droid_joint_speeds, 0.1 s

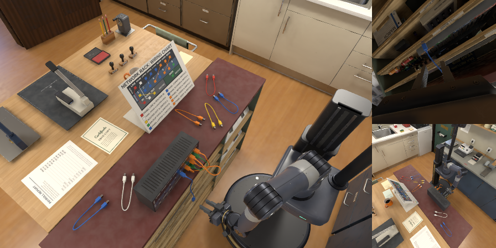R joints 21 70 105 76 -61 11, 354 -312 759, -7 -88 -47, 95 -20 24, 35. Torso joints 494. Base. Camera 735 -166 2005, -48 -33 -82, -57 82 0

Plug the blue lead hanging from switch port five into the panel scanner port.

[0.38, -0.03, -0.02, -0.30, 0.57, -0.31, 0.69, 0.000, 0.000, 0.000, 0.00]
